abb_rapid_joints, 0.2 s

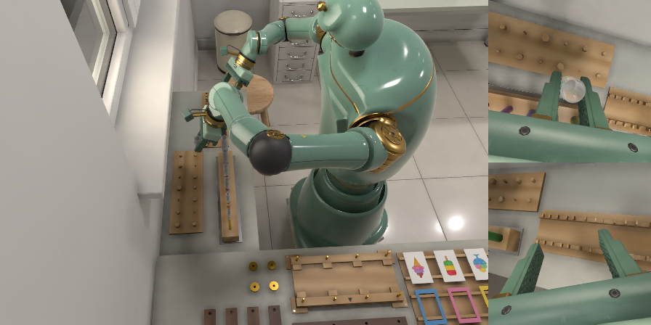R joints 43 54 -32 141 77 -95 -106, 481 -183 876, 57 34 -75, 34 -92 -17, 66. L joints 128 20 -115 106 -122 78 68, 568 63 908, 44 0 -90, 1 -100 0, 21. Torso joints 204. Base. Camera 483 788 1809, -4 -58 -81, -100 7 0
T_ROB_R: MoveAbsJ [42.9,53.7,-31.8,140.9,76.7,-95.1,-106.0], vmax, fine, tool0;
T_ROB_R: g_MoveTo 66.5;
T_ROB_L: MoveAbsJ [128.3,19.9,-115.1,106.1,-122.0,77.9,67.7], vmax, fine, tool0;
T_ROB_L: g_MoveTo 20.6;
Set_torso [203.9];
Set_base [0.0,0.0,0.0];

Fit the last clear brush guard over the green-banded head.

T_ROB_R: MoveAbsJ [42.9,53.7,-31.8,141.0,76.8,-95.2,-105.9], vmax, fine, tool0;
T_ROB_L: MoveAbsJ [131.9,18.7,-112.3,109.5,-119.3,81.9,69.0], vmax, fine, tool0;
T_ROB_L: g_MoveTo 0.5;
Set_base [0.0,0.1,0.0];
